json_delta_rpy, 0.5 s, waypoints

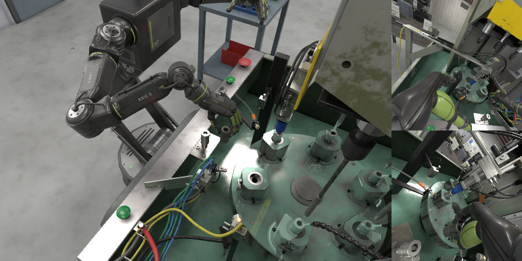R 524 -281 1057, 27 -16 -95, 85 50 16, 21, tips 15 29 124, 21 64 125, 4 67 126, -12 59 122, -27 61 109. L 405 75 1237, 18 -85 -50, -96 -26 10, 96, tips 15 12 123, 21 -106 124, 4 -106 125, -13 -107 122, -28 -104 102. Camera 728 -820 1719, -32 56 -76, 86 51 2

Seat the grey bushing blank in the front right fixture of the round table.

{"right": {"position": {"x": 103.4, "y": -42.0, "z": -12.2}, "rotation": {"roll": -0.5, "pitch": -0.3, "yaw": -18.4}, "grip": 0.06, "thumb": {"thumb_x": 0.5, "thumb_y": 18.5, "thumb_z": -6.1}, "index": {"index_x": -0.8, "index_y": -10.2, "index_z": -3.5}, "middle": {"middle_x": 0.0, "middle_y": -7.7, "middle_z": -2.6}, "ring": {"ring_x": 0.0, "ring_y": 0.5, "ring_z": 0.0}, "little": {"little_x": 0.0, "little_y": 0.8, "little_z": 0.0}}, "left": {"position": {"x": 0.1, "y": 0.4, "z": 0.0}}}
